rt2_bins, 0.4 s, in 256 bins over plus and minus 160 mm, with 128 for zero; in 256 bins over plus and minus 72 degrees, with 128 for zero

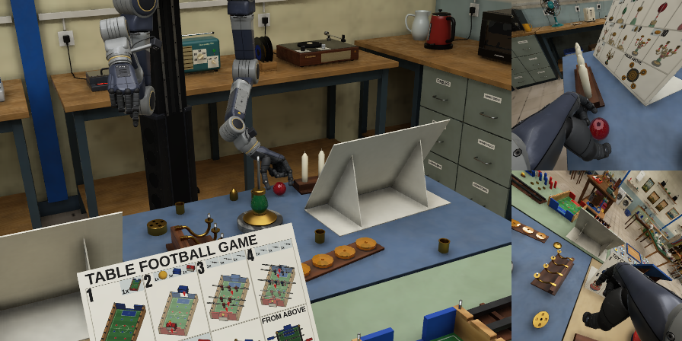R 305 -401 368, 0 0 -100, 88 -47 0, 38, tips 15 10 124, 15 83 126, 6 44 74, -10 40 66, -21 39 59. L 374 75 37, 46 -20 -86, -39 -92 1, 43, tips 15 -8 124, 15 -86 126, 6 -44 74, -10 -40 66, -22 -39 60. Base. Camera 1548 -1180 811, -66 64 -39, 71 71 -3

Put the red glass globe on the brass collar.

0 128 128 128 128 128 128 152 128 128 128 128 128 128 128 128 128 128 128 128 128 128 128 128 128 119 128 128 128 142 128 128 128 128 128 128 128 128 128 128 128 128 128 128 128 128 128 128
